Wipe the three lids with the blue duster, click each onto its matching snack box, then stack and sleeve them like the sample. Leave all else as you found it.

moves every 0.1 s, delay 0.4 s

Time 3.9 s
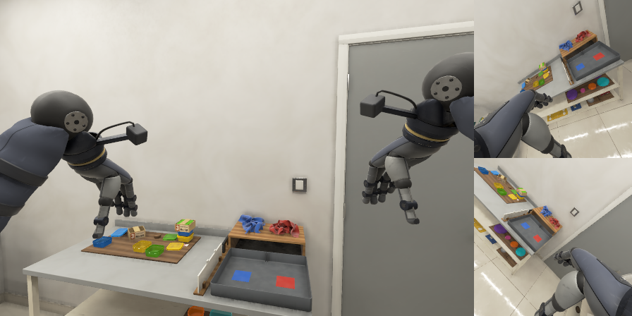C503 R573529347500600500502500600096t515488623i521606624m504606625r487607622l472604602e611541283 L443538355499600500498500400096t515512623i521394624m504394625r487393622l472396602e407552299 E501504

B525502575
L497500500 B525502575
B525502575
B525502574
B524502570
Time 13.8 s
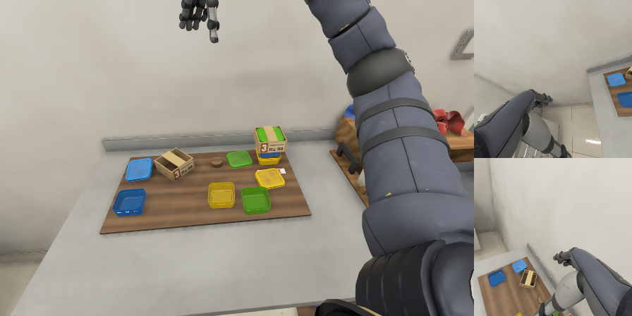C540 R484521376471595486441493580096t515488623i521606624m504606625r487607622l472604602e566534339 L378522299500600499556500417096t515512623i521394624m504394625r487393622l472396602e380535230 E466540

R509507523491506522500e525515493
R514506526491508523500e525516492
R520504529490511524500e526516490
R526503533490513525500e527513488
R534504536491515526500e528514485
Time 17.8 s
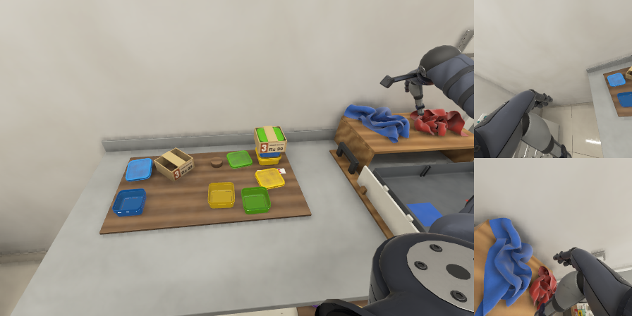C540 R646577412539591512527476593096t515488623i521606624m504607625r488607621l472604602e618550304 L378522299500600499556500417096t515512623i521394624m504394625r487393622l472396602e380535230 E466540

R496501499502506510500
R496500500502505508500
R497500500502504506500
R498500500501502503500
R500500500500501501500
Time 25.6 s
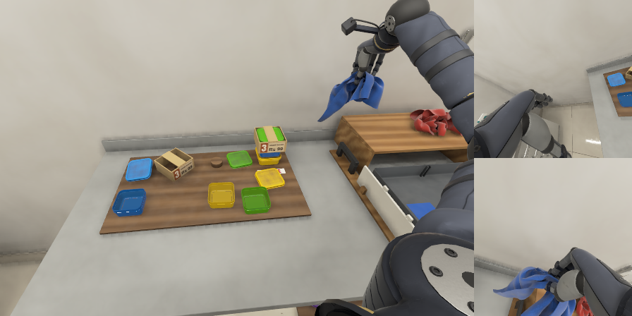C540 R589559412505599515518484597001t515535625i522551626m502550626r487548622l473549609e610551314 L378522299500600499556500417096t515512623i521394624m504394625r487393622l472396602e380535230 E466540

R448501487499493500500e488499512
R448501487499493500500e485500514 Le500500499
R448501488499493501500e482501516
R448500489499493500500
R448501489499492500500
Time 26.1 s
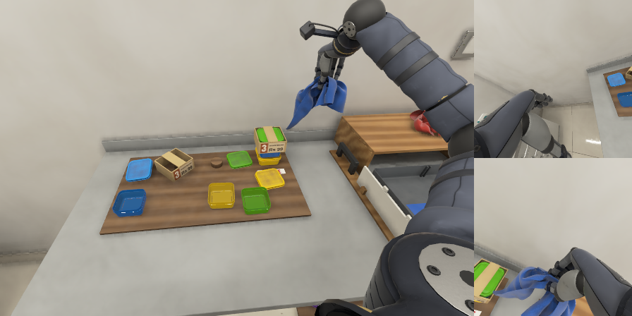C540 R557561405502599513503487599001t515535625i522551626m502550626r487548622l473549609e605553320 L378522299500600499556500417096t515512623i521394624m504394625r487393622l472396602e380536230 E466540

R448501488498492501500
R448502487498492501500
R448502488499491500500
R449503488499490500500e473499516
R454505490499489500500
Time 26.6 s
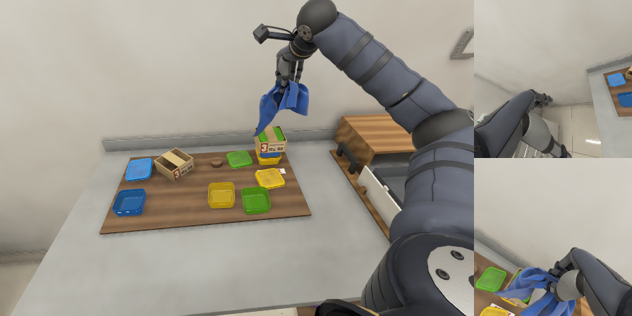C540 R530561399500599511490489599001t516535625i522551626m502550626r487548622l473549609e593553330 L378522299500600499556500417096t515512623i521394624m504394625r487393622l472396602e380535230 E466540

R461505491499489500500
R472505493498491501500
R482503496499494501500
R492501499500497500500
hold
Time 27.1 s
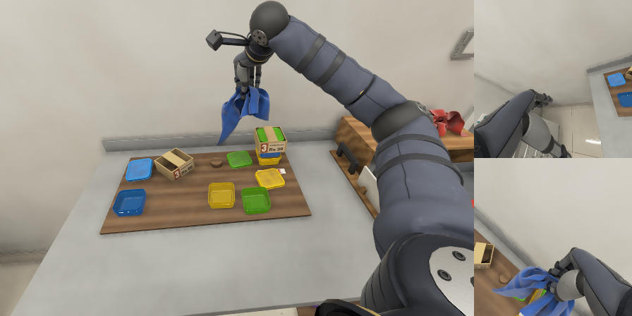C540 R504563393498600509471491595001t516535625i522551626m502550626r487548622l473549609e579554337 L378522299500600499556500417096t515512623i521394624m504394625r487393622l472396602e380535230 E466540

hold
R500500499
B500500497
B500500488
B500500474
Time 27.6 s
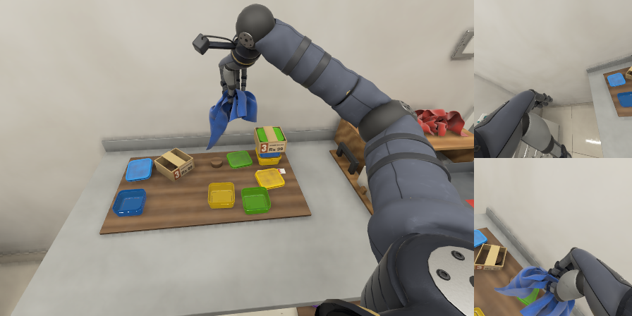C540 R499564392497600508466492594001t516535625i522551626m502550626r487548622l473549609e576554338 L378522299500600499556500417096t515512623i521394624m504394625r487393622l472396602e380535230 E466540

R502500501 L502500501 B500500460
R504500501 L503499502 B500500448
L503499502 B500500439
B500500432
B500500429
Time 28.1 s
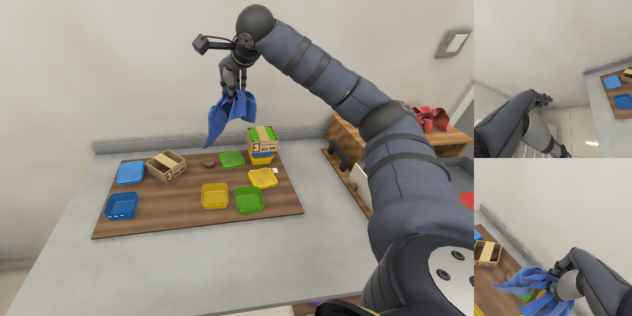C540 R499564392498600508466491594001t516535625i522551626m502550626r487548622l473549609e576554339 L378522299500600500556500417096t515512623i521394624m504394625r487393622l472396602e380535230 E466540

L500500500 B500500429
R501500500 B500500432
B500500438
B500500446
R499499499 L499500498 B500500457
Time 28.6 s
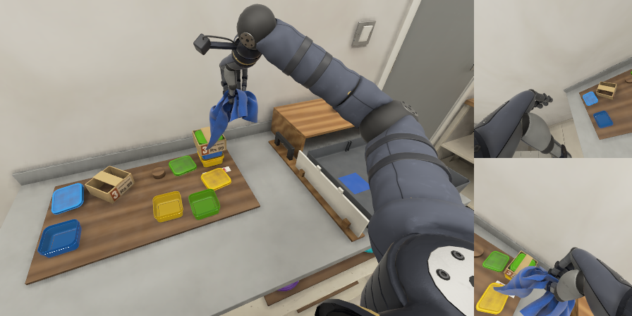C540 R499564392497600508466491594001t515535625i522551626m502550626r487548622l473549609e576554338 L378522300500600499556500417096t515512623i521394624m504394625r487393622l472396602e380535230 E466540

R498499499 B500500470
R497499499 L498500498 B500500484
R497499499 L498500497
hold
L499500499
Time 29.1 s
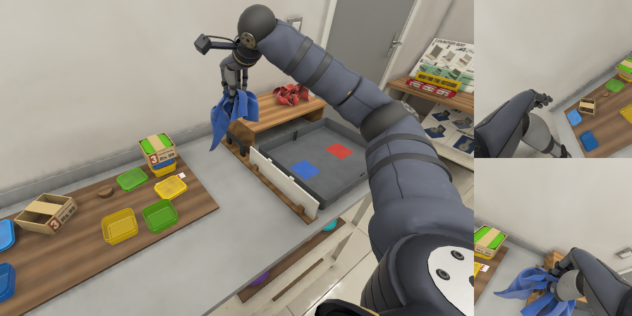C540 R499564392497600508466491594001t515535625i522551626m502550626r487548622l473549609e575554339 L378522300499600499556500417096t515512623i521394624m504394625r487393622l472396602e380535229 E466540

hold
hold
hold
hold
hold
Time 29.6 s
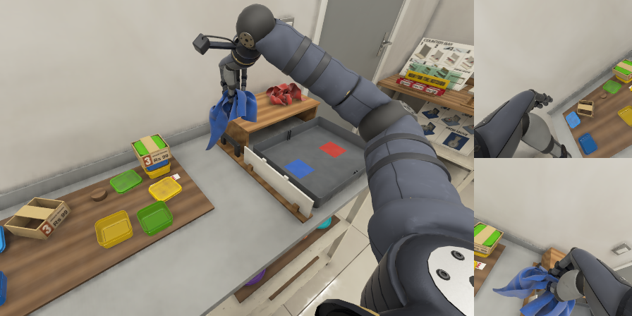C540 R499564392497600508466491594001t515535625i522551626m502550626r487548622l473549609e576554339 L378522299500600500556500417096t515512623i521394624m504394625r487393622l472396602e380535230 E466540

hold
L504507504501502500500e498502497
L508516509501505500500e496504493
L511525515501508500500e494506488
L514532520502510500500e493509486
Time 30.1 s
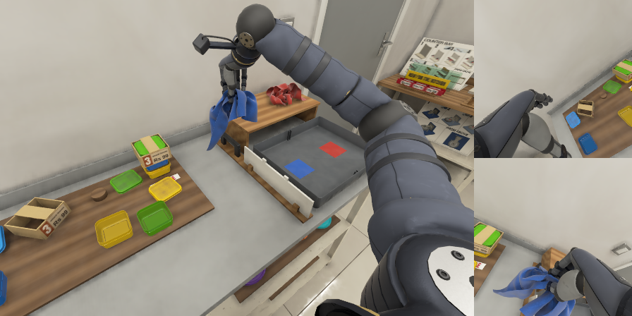C540 R499564392497600508466491594001t515535625i522551626m502550626r487548622l473549609e576554339 L378522299500600500555500417096t515512623i521394624m504394625r487393622l472396602e380535230 E466540

L517537523503512500500e495515494
L519539525503513500500
L520540526503513500500
L520540526503513500500
L520541525503513500500
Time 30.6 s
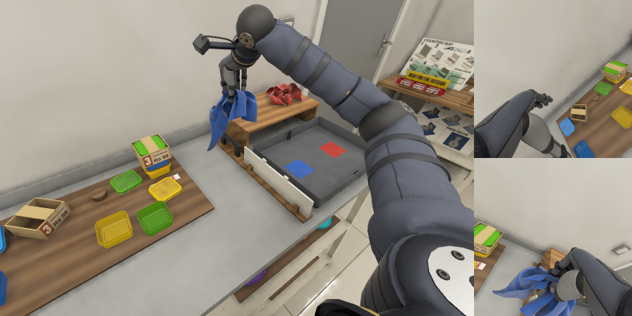C540 R499564392497600508466491594001t515535625i522551626m502550626r487548622l473549609e576554339 L385536308499600503542503409096t515512623i521394624m504394625r487393622l472396602e377540226 E466540

L519541525503513499500
L519541525503513500500
L519541525504513500500
L520541525503513500500
L520541525503513500500
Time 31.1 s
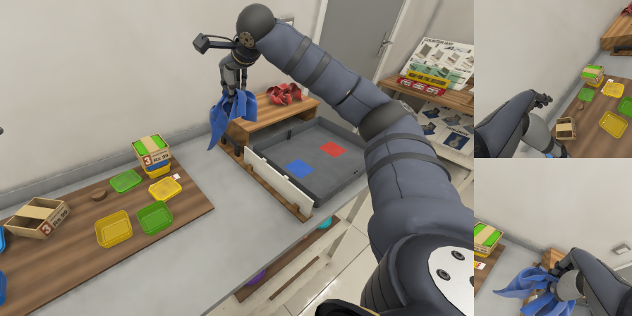C540 R499564392497600508466491594001t515535625i522551626m502550626r487548622l473549609e576554339 L397561324501600508515508401096t515512623i521394624m504394625r487393622l472396602e378554230 E466540

L519540525503513500500
L519540524503512500500
L519541525504512500500
L519541525504513500500
L519540525503513500500
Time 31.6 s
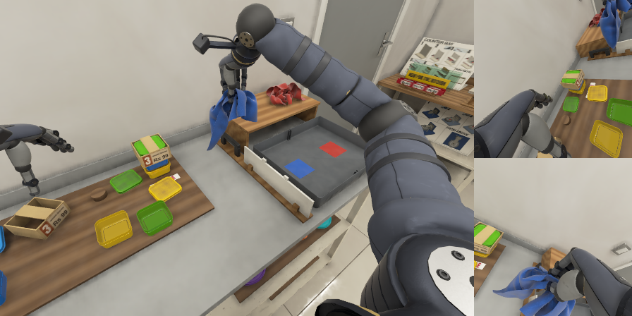C540 R499564392497600508466491594001t515535625i522551626m502550626r487548622l473549609e576554339 L407582337503599512492513401096t515512623i521394624m504394625r487393622l472396602e382568236 E466540

L519539524503513500500
L518540523503512500500
L516540522503511500500
L511538516502508500500
L507535509501505500500
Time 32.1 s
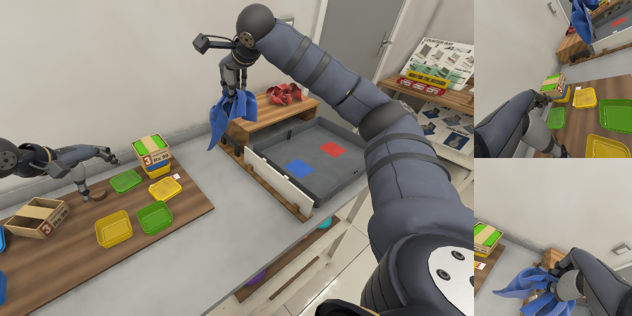C540 R499564392497600508466491594001t515535625i522551626m502550626r487548622l473549609e576554338 L418604351507598517468518407096t515512623i521394624m504394625r487393622l472396602e392580245 E466540

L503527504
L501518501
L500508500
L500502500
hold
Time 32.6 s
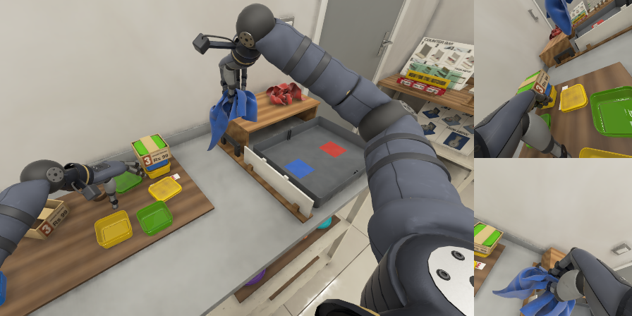C540 R499564392497600508466491594001t515535625i522551626m502550626r487548622l473549609e576554338 L424624359509598518456520413096t515512623i521394624m504394625r487393622l472396602e401588251 E466540

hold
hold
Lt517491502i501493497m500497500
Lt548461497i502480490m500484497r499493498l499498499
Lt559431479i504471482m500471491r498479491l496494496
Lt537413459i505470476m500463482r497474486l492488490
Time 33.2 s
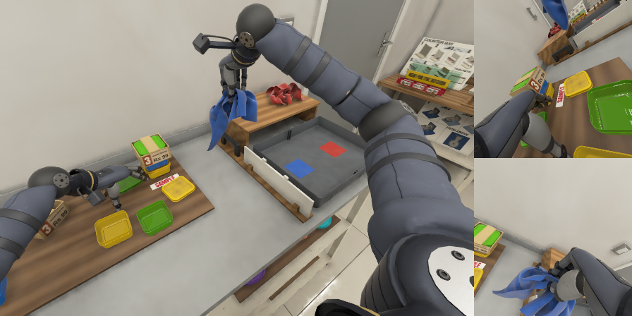C540 R499564392497600508466491594001t515535625i522551626m502550626r487548622l473549609e576554338 L424627359509598518456521413096t516512623i521394624m504394625r487393622l472396602e402589252 E466540

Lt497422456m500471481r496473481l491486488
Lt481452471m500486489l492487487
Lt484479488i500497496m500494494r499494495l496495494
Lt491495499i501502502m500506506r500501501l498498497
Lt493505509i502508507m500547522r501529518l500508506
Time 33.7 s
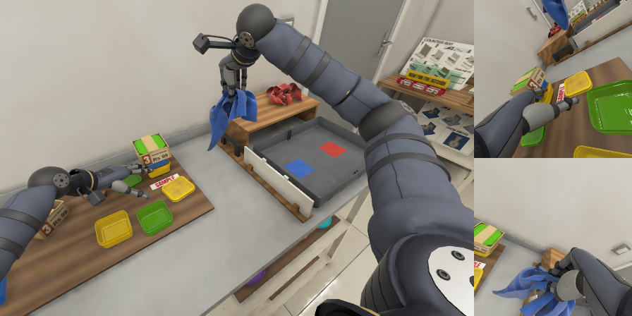C540 R499564392497600508466491594001t515535625i522551626m502550626r487548622l473549609e576554338 L424626359509598518456520413047t577420588i526362603m504354609r484365607l465386595e402589252 E466540

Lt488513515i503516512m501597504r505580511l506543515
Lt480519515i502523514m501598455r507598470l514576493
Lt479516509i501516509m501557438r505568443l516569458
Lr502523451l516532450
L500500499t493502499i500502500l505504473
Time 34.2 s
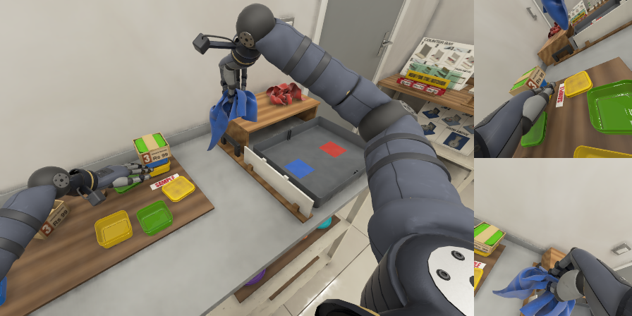C540 R499564392497600508466491594001t515535625i522551626m502550626r487548622l473549609e576554338 L424626359509598518456520413000t551408589i528376615m505427621r486419620l464411607e402589252 E466540

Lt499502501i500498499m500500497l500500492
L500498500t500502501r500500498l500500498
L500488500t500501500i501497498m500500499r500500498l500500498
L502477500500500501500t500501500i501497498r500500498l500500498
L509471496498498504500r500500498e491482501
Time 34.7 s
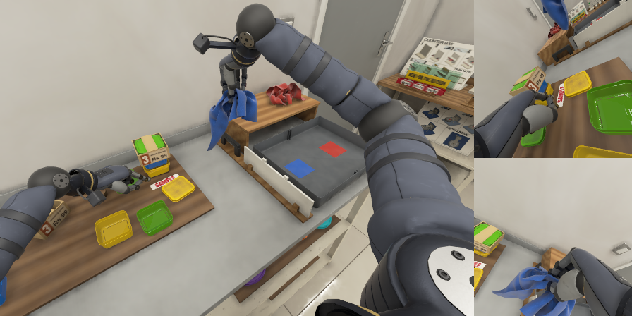C540 R499564392497600508466491594001t515535625i522551626m502550626r487548622l473549609e576554338 L424626359509598518456521413000t533420594i528393624m505460565r490464563l478463557e402589251 E466540

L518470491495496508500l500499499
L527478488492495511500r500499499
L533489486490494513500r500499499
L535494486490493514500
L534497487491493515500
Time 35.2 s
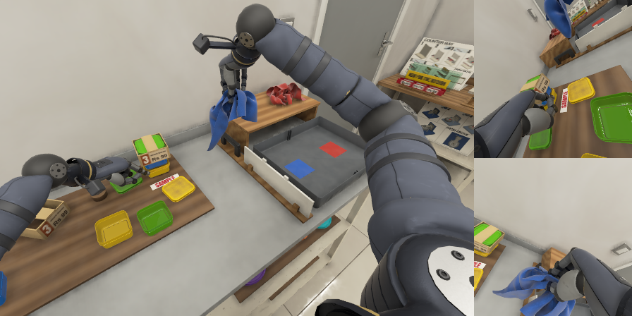C540 R499564392497600508466491594001t515535625i522551626m502550626r487548622l473549609e576554339 L429614357500599514458512410000t533422595i529394624m505460564r490464560l478463555e399582252 E466540

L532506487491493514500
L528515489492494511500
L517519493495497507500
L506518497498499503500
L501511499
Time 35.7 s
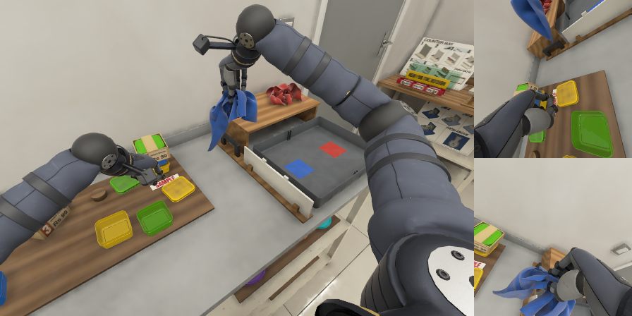C540 R499564392497600508466491594001t515535625i522551626m502550626r487548622l473549609e576554338 L445613349475597496469489406000t533422595i529394624m505460564r490463559l478462555e405574261 E466540

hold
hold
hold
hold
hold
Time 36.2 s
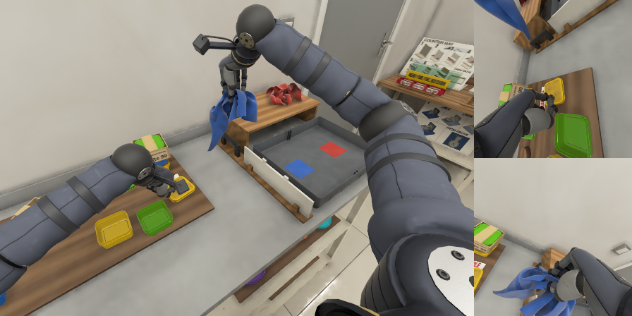C540 R499564392497600508466491594001t515535625i522551626m502550626r487548622l473549609e576554338 L449620347469595491473483405000t533422595i529394624m505460564r490463559l478462555e410576264 E466540

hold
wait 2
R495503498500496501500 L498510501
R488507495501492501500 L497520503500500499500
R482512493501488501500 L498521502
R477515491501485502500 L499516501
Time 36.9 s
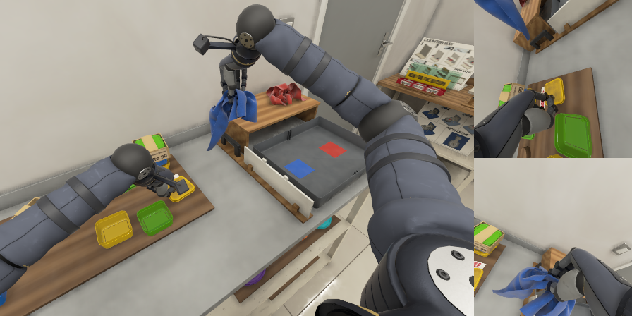C540 R499564392497600508466491594001t515535625i522551626m502550626r487548622l473549609e576554338 L449620347469595491473483405000t533422595i529394624m505460564r490463559l478462555e410576264 E466540

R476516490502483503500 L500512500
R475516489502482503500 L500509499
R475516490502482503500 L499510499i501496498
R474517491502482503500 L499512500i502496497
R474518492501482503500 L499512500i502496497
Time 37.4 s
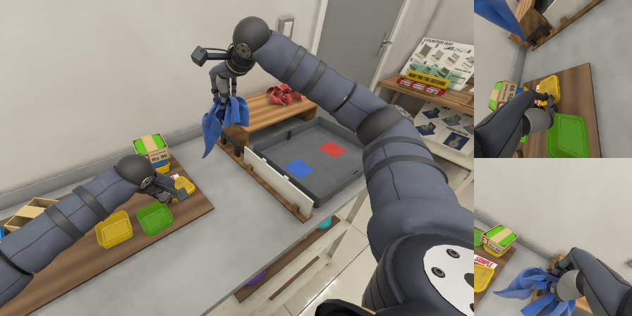C540 R488571388492599509444488582001t515535625i522551626m502550626r487548622l473549609e575558339 L448629348470595492473483405000t533422595i528394624m505460564r490463559l478462555e411581263 E466540

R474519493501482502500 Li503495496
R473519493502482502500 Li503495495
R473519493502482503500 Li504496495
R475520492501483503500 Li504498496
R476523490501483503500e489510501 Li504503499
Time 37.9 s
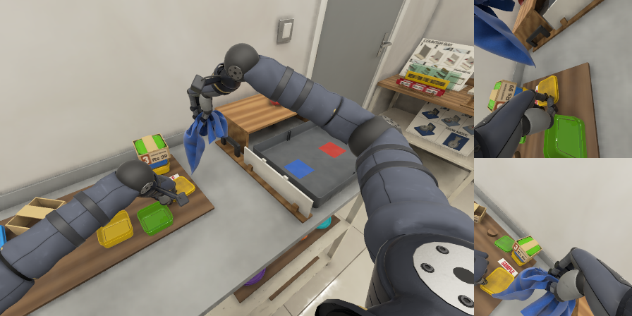C540 R475579383485598509422483560001t516535625i522551626m502550626r487548622l473549609e571565340 L448629349471596495472486405000t533422595i527394624m505460564r490463559l478462555e410582263 E466540

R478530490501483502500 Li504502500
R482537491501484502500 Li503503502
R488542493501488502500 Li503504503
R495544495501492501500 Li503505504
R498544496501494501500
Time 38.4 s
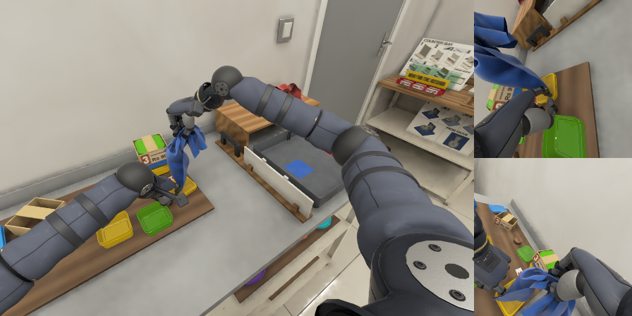C540 R460592377478597505407477527000t516535625i522551626m502550626r487548622l473549609e565571340 L448630349471596494473486405000t533422595i529385616m505460564r490463559l478462555e410582262 E466540

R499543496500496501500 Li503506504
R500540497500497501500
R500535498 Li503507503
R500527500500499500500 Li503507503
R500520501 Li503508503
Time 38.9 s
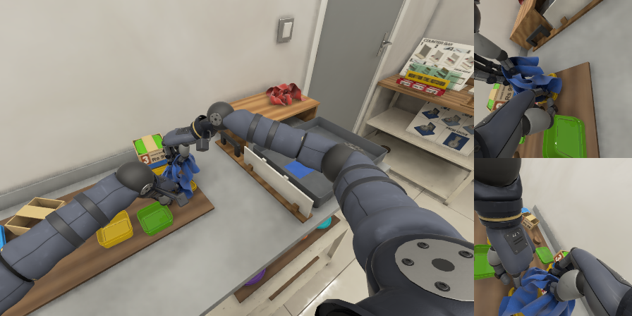C540 R456616373475597503404475512000t516535625i522551626m501550626r487548622l473549609e563582337 L448630349472596495473487405000t533422595i529385618m505460564r490463559l478462555e410582262 E466540

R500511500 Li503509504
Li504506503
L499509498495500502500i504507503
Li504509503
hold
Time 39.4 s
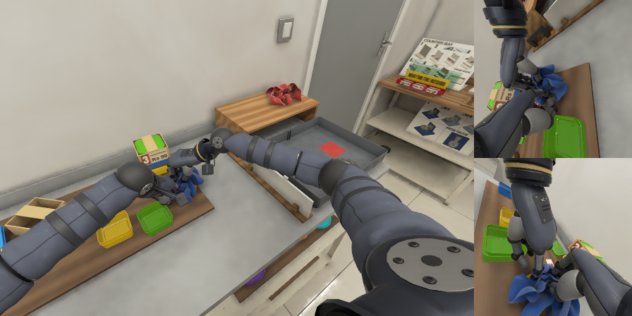C540 R456628372474597503404474510000t516535625i522551626m501550626r487548622l473549609e562588335 L448630349472596495473487405000t533422595i529386619m505460564r490463559l478462555e410582262 E466540

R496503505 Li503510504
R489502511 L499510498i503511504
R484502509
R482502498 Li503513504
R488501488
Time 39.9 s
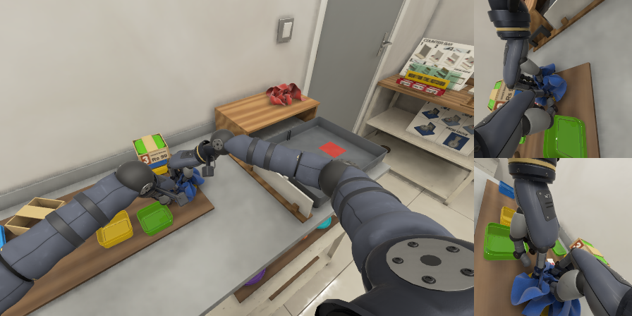C540 R455628373474597503404474510000t516535625i522551626m501550626r488548622l473549609e561588335 L448629349471596495473487405000t533422595i529386620m505460564r490463559l478462555e410582262 E466540

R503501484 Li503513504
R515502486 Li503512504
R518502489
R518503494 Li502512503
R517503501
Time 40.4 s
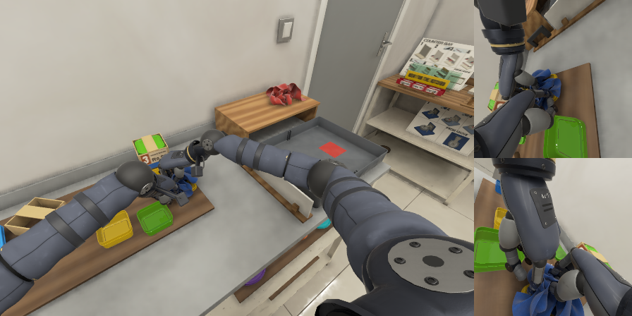C540 R450628370474597503404474510000t516536625i522551626m501550626r487548622l473549609e558589335 L449629349472596495473487405000t533422595i529388621m505460564r490463559l478462555e410582262 E466540

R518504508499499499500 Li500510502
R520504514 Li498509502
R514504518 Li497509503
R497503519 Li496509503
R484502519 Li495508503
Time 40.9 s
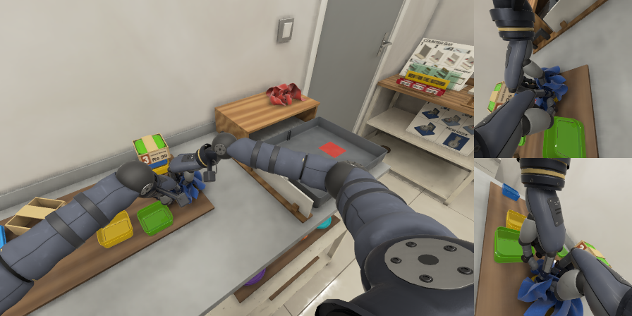C540 R459628369474596503404474510000t517537625i522554627m502550626r488547622l473549609e567588334 L450629349472596496471488405000t533422595i535392621m505460564r490463559l478462555e410582262 E466540

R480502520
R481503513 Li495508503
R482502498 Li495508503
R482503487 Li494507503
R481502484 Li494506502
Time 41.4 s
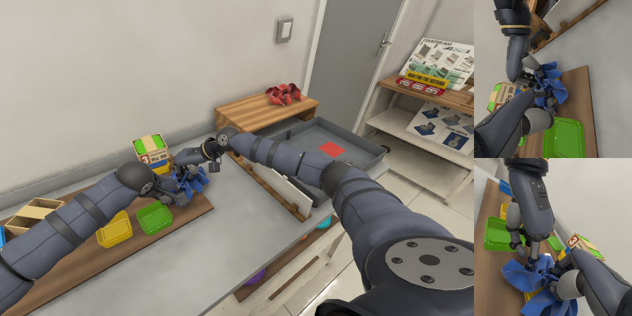C540 R458629378474597502404474509000t517537625i523553627m501550626r488547622l473549609e560589335 L449629349472596495471487405000t533422595i533393622m505460564r490463559l478462555e410582262 E466540

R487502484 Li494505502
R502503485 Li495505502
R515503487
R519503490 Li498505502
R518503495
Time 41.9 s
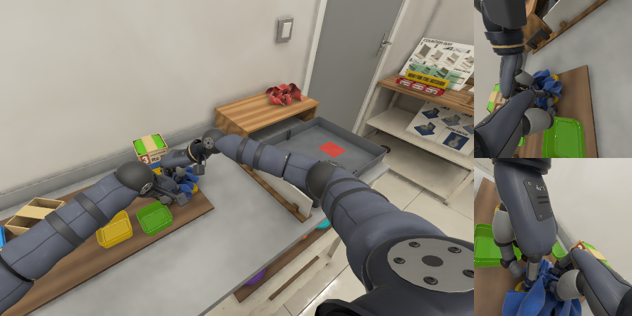C540 R449629372474597503404474509000t517537625i523553627m501550626r488547622l473549609e556589336 L449629349472596495471487405000t533422595i528392622m505460564r490463559l478462555e410582262 E466540

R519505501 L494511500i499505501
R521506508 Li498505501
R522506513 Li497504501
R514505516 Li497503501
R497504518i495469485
